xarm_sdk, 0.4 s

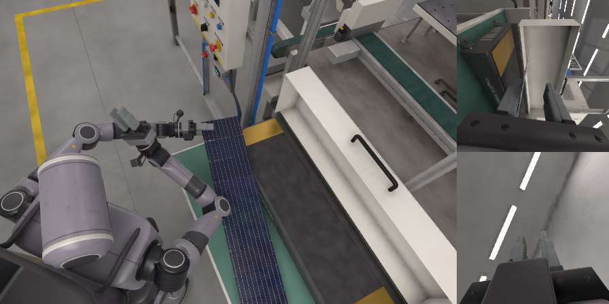R 374 54 511, 6 50 86, -9 86 -50, 26. L 624 -136 183, 42 -90 -4, -16 -12 98, 40. Camera 12 -389 1186, 47 12 -88, 35 -94 5
right.set_servo_cartesian([373.6, 53.9, 511.2, -29.8, 5.8, 2.9])
right.set_gripper_position(238)
left.set_servo_cartesian([623.6, -135.8, 182.9, 92.4, -11.0, 24.6])
left.set_gripper_position(362)

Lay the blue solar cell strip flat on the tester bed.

right.set_servo_cartesian([373.5, 53.1, 510.4, -28.9, 5.9, 3.2])
right.set_gripper_position(213)
left.set_servo_cartesian([623.6, -136.0, 182.9, 92.4, -11.0, 24.6])
